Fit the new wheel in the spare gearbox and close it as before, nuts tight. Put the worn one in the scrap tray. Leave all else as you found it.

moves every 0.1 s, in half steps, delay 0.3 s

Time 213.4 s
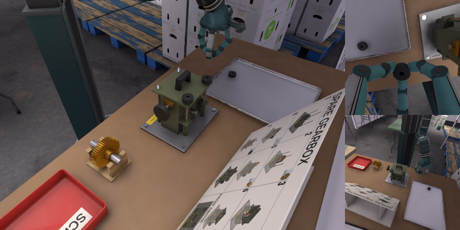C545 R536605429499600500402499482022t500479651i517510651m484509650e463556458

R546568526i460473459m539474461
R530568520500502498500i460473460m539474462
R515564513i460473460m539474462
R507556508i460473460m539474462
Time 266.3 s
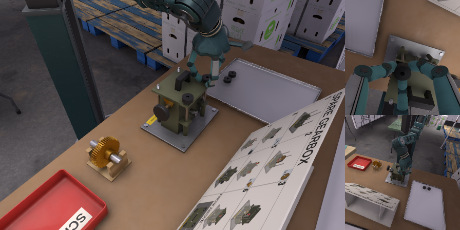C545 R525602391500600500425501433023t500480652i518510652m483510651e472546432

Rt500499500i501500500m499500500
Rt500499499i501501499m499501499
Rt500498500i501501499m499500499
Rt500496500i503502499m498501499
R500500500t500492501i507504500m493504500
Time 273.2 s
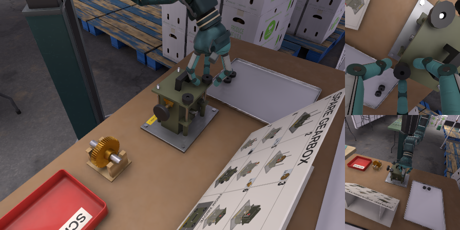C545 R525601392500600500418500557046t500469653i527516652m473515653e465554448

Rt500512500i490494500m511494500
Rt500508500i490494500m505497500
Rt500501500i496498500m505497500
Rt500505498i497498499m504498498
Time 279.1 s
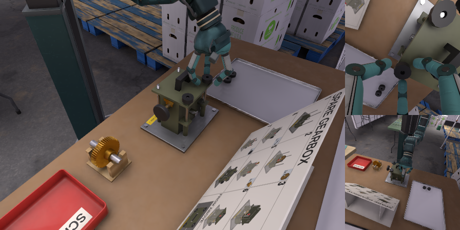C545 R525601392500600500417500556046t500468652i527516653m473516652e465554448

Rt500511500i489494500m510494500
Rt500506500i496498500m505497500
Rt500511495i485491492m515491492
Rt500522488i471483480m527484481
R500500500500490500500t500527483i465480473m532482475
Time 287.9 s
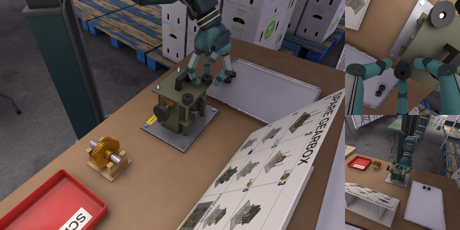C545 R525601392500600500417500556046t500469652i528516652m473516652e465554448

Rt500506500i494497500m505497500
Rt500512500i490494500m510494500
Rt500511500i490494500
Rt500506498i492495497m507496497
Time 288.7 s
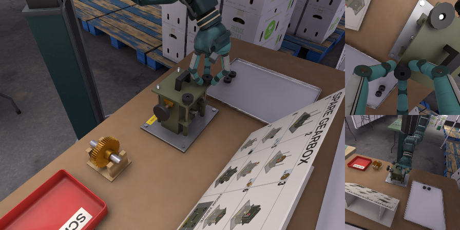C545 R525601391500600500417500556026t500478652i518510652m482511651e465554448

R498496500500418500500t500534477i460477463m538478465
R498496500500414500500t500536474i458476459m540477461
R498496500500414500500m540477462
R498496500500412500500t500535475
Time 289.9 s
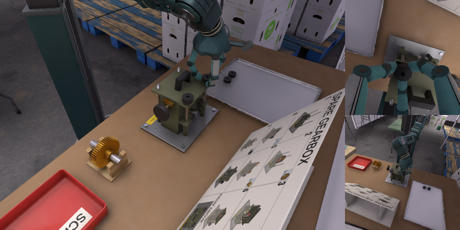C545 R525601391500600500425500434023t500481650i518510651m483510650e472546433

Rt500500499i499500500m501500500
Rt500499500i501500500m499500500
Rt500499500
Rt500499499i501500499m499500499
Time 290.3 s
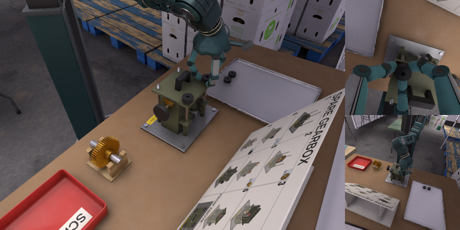C545 R525601391500600500425500434025t500479651i519511651m482510651e472546433

Rt500497499i502501499m498501499
Rt500493501i506503500m493504501
Rt500493502i507504501m493504502
R498500498t500494502i505503501
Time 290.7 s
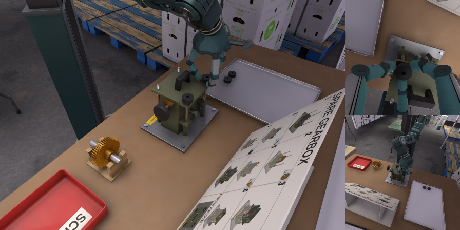C545 R525601392500600500425500434030t500477650i521512651m481511650e472546433

hold
R500500500500510500500
R500500500500524500500m499501500
R500500500500552500500
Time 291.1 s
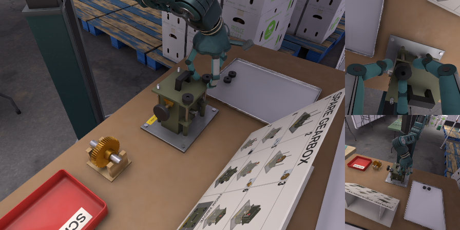C545 R525601391500600500425500434044t500470652i527516652m474515652e472546432

R498500502500584500500
R498500502500600500500
R500500502500604500500
R502500502500604500500
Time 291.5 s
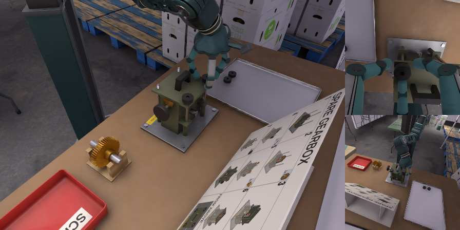C545 R525601391500600500405500468045t500469652i527516652m473516652e468550438

R500500500498604500500
R502500500498574500500
R502500500498530498500
hold
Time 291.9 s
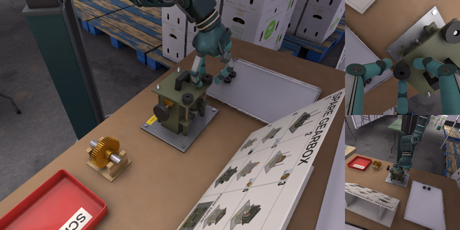C545 R525601391500600501411499545046t500469652i527516652m473516652e465553447

hold
Rt500501500
R502500502t500506500i495497500m505497500
Rt500511500i490494500m510494500
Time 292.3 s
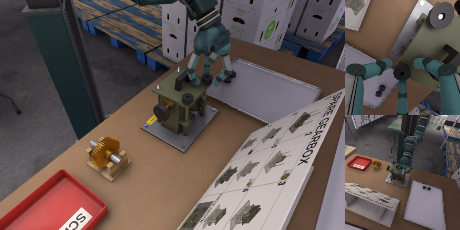C545 R525601391501600500418501557046t500469652i527516652m473516652e465554448

Rt500511500
Rt500506498i493496497m507496497
R498500500t500519490i477487486m523487486
Rt500531480i463479470m536479470
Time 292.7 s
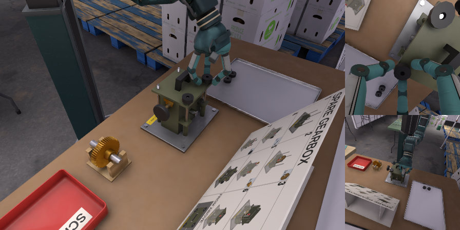C545 R525601391500600500417501556029t500478653i520512653m480511652e465554448

R498498500500474500500t500538473i457475460m542476460
R500498500500438502500t500534477i461477466m538478467
R500496500500420502500t500530482i467481474m532481475
R500496500502414500500t500529483i467481475m532482476
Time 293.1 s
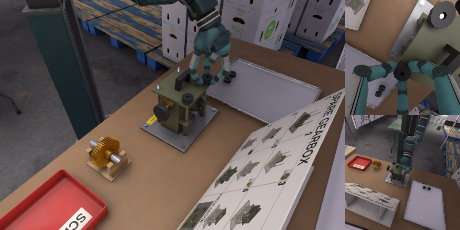C545 R525601391500600500413500550023t500480651i517510651m483510650e464554448

R500496500502412500500t500533479i464479469m535479470
R500496500500412500500t500536475i460477463m539477464
R500496502500414500500t500538473i458475460m541476461
R500496502500414500500i458475460
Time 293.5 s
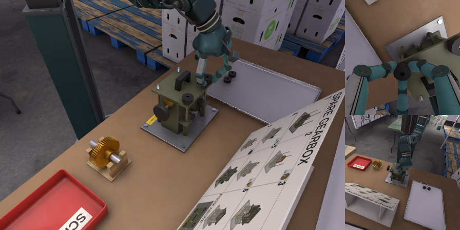C545 R525601391499600500401500488023t500480651i517510651m483510650e467551441

R500496502502440500500i458475460
R502496502502476500500i459475460m540476461
hold
hold
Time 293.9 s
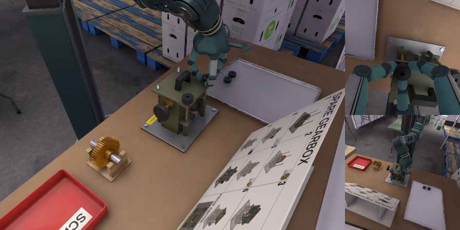C545 R525601391500600500424500435023t500480651i517510651m484509650e472546433

Rt500527484i470482477m530482478
Rt500507497i492495496m508495496
Rt500499500i500500501m499500500
Rt500499500i501500500
Rt500498500i501500500m499500500
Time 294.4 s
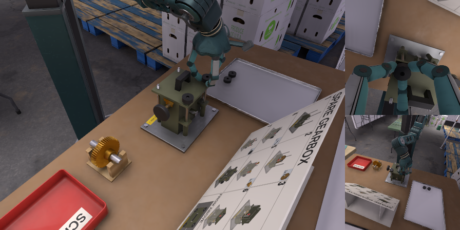C545 R525601391500600501425501433024t500479651i518510651m483510651e472546432

Rt500498499i501500499m499500499
R500500500t500493500i505503499m495503500
Rt500493501i506504500m493504501
Rt500494501i507504501m493504501
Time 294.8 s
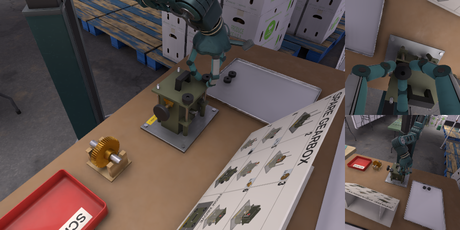C545 R525601391500600501425500433030t500477651i521512652m480511651e472546432

Ri503502501
R498500500500504500500
R498500500500516500500
R500500500498536500500
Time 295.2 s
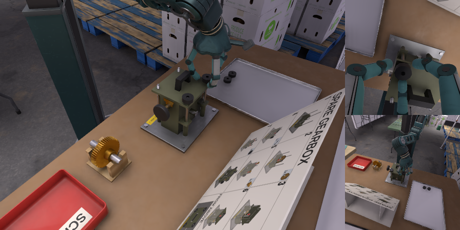C545 R525601391500600500425500434045t500470652i527516652m473515652e472546432

R500500500498568500500
R500500502500594500500t500499500
R500500502500604500500
R500500502500606500500
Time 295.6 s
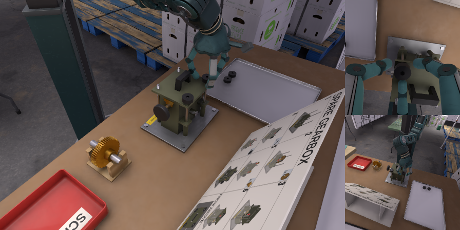C545 R525601391500600500409500459046t500469652i527516652m473516652e469549436

R500500500498604500500
R502500500498590498500
R502500500498550498500
R502500502500516500500
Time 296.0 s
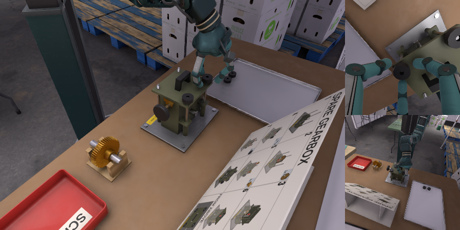C545 R525601391499600501407499537046t500468652i527516652m472516652e465553446

R500500502
hold
Rt500503500i497498500m502499500
Rt500509500i492496500m507496500
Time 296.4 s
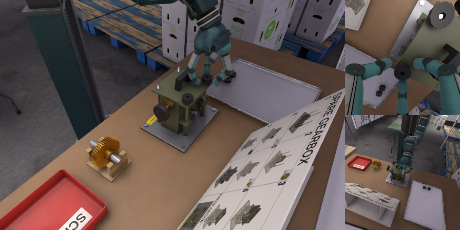C545 R525601391500600500418500557046t500468652i527516652m472516652e465553448

Rt500511500i490494500m509495500
Rt500510500m510494500
Rt500504500i496498500m504498500
R498500500t500498500i501500500m504498501
Rt500512495i485491493m512493494
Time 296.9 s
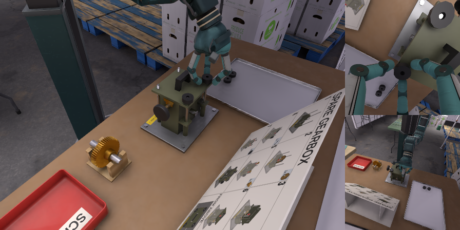C545 R525601391500600500418500557030t500477652i520512653m479512652e465553448

Rt500526486i469482479m529483480
R500500500500490500500t500532481i463479471m534480472
R500500500500456500500t500526485i470482478m528483479
R500498502500426500500m529483479
R498498502500416500500t500525487i471483480m529483479
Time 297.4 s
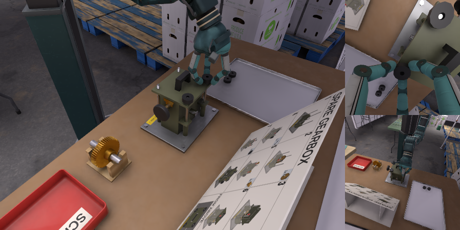C545 R525601391500600500417500556024t500479652i518510652m483510652e465553447

R500498504500414500500t500528484i467480475m533481474
R500498504500412500500t500531481i463478470m536479470
R498498502502412500500
R500500502502414500500
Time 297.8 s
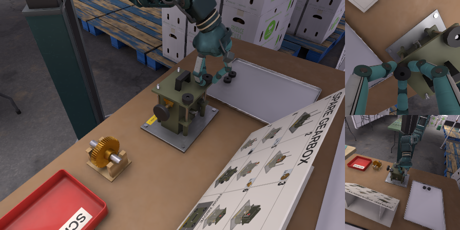C545 R525601391500600500400500505024t500480652i517510652m483510652e466552442

R500500502500424500500i464479470
R498498502500456500500
Rt500527484i467480475m533481474
Rt500525487i470482479m530482478
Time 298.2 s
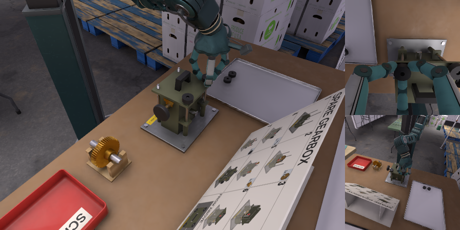C545 R526601391500600500418500443023t500480651i517510652m483510652e472547433

Rt500528484i466480474m533480473
R500500502t500519490i476486485m524486484
Rt500505498i494496497m506496497
R498500502t500499500i501500500m500500501
Rt500499500m499500500
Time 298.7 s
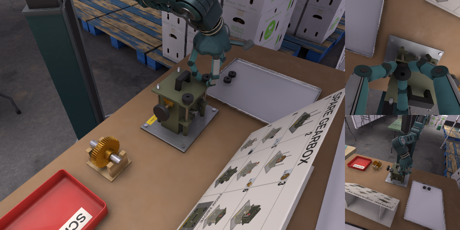C545 R526601391500600500425500433024t500480651i518510652m482510652e472546432

Rt500498500i501500500m499501500
Ri501501499m498501499
Rt500493500i506503500m493504500
Rt500492500i508504500m492504500
hold
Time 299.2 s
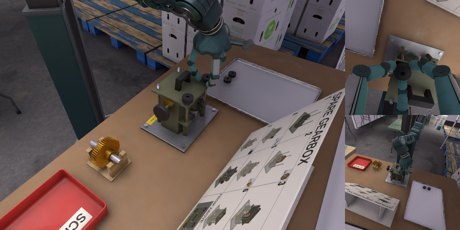C545 R525601391500600500425500434029t500477652i520512653m481511652e472546432

Ri503502500
R500498498500504500500
R500498500500516500500
R500500500500536500500
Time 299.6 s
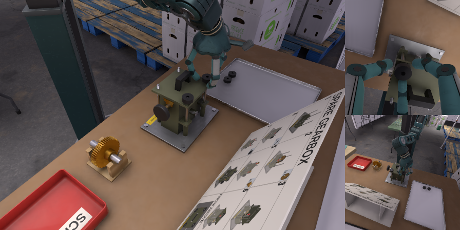C545 R525601392500600500425500434045t500469652i527516652m474515652e472546432

R500500500500568500500
R500500502500594500500
R500500502500604500500
R500500502498606500500
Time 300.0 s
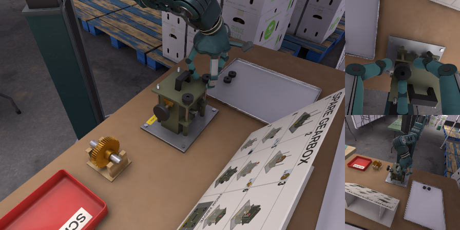C545 R525601391499600500413500451046t500469652i528516652m473516652e469549436

R502500502498604500500
R504500502498590498500
R502500502498550498500
R500500500500516500500
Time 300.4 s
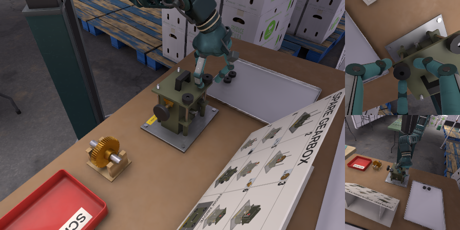C545 R525601391499600501404499527046t500469652i528516652m473516652e465553446

R500500500
hold
Rt500503500i497498500m503498500
Rt500508500i492495500m508495500
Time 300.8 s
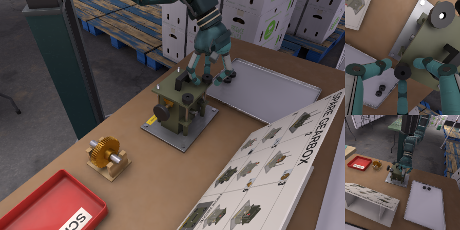C545 R526601391500600500418500557046t500469652i528516652m473516652e465553448

Rt500511500i490494500m510494500
Rt500506500i495497499m505497499
Rt500512495i483490492m516491492
Rt500525486i468482478m530482478
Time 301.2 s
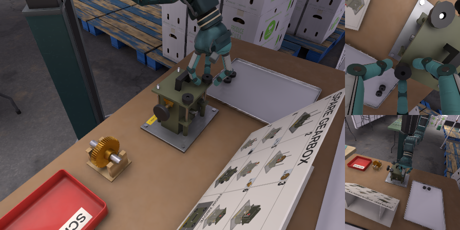C545 R526601391500600500418500557036t500474652i523513653m477513652e465553448

Rt500533478i460477465m539478466
Rt500527484i465480474m532481476
R498496500498496500500
R498492500500482500500
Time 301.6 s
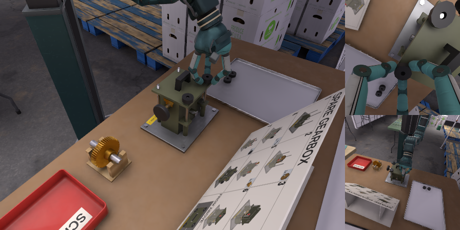C545 R526601391500600500418500557024t500480651i519511651m484509650e465553448

R496490500500464500500t500527484i464479472m532481475
R496490500500442498500t500530480i461477466m536479469
R496490500500428498500t500534477i458475461m539477464
R498490500500422500500t500536475i456474457m541476460
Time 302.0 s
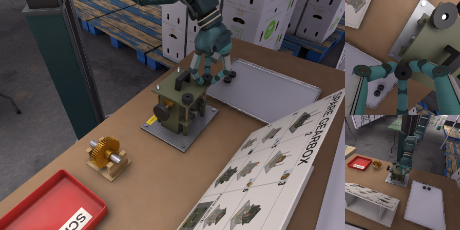C545 R526601392499600500413499548023t500480651i519511651m484509650e465553447

R498490500500422500500i456474456
R498490498500422498500t500535475
R500490498502422498500
R500490498502422500500
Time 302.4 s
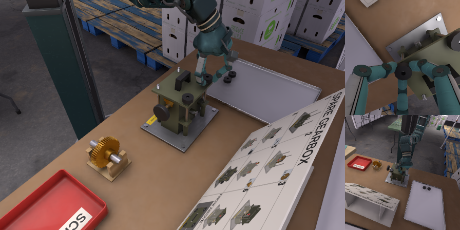C545 R526601392499600500400499497022t500481650i519511651m485509650e467551441

R500490498500430498500
R500490498500462498500
R502490498
R502490498500498500500
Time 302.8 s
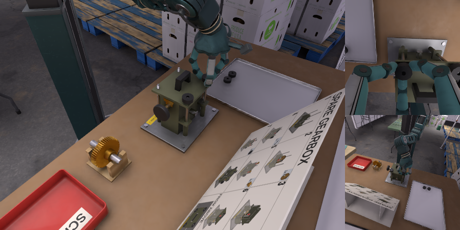C545 R525601392499600500418499442022t500481650i519511651m484509650e471547433

hold
hold
Rt500524486i467480476m530483478
Rt500506497i491495496m508495496
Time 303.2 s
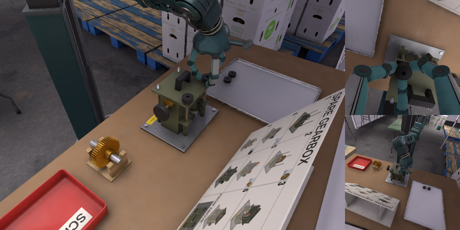C545 R525601392500600500425500434022t500481650i519511651m484509650e472546433

Rt500499500i501500500m499500500
Rt500499500
Rt500499499i501501499m500500499
Rt500498500i501501500m500500499
Rt500493500i506503500m495503499
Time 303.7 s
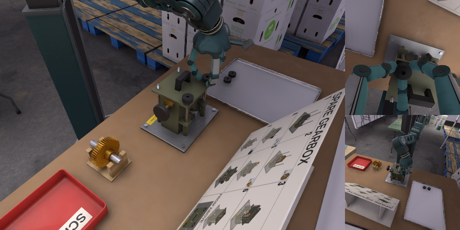C545 R525600392500600500425500433027t500479651i520512652m482510651e472546432

Rt500491501m492505500
Rm491505501
Rt500497501m495503501
R498502502500504500500t500499501i501501501m499501501
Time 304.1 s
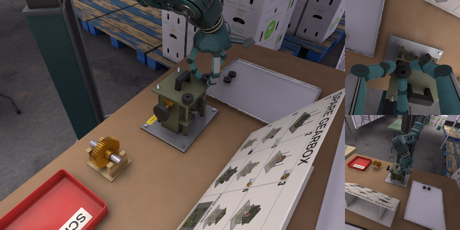C545 R526600391500600500425500434035t500474651i523513652m479512651e472546432

R498504500500516500500
R500506500500536500500
R500506500500568500500
R500504502500594500500
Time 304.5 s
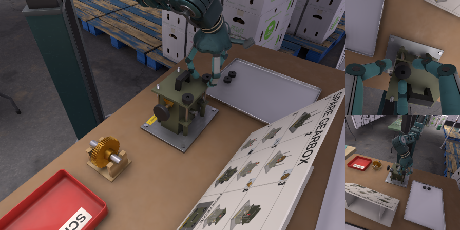C545 R526600391500600500423500436046t500469652i527515652m472516652e472547433

R500500504500604500500
R500498504500606500500
R500498502498604500500
R502500500498590498500
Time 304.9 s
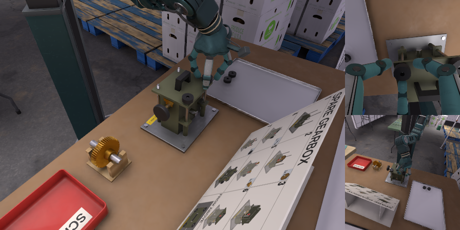C545 R525601391499600500401500487046t500469652i527516653m473516652e467551441

R502500500498552498500
hold
R500500500500502500500
hold
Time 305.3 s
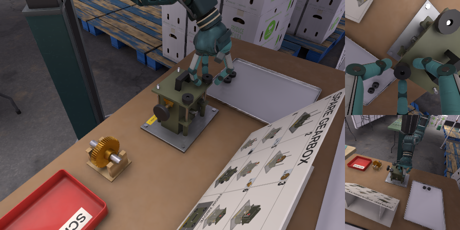C545 R526601391501600500416500554045t500469652i527515653m473516652e465554448

hold
Rt500503500i496498499m503498500
Rt500509500i491495500m508496500
Rt500511500i490494500m510494500
Rt500501499i498499499m502499499
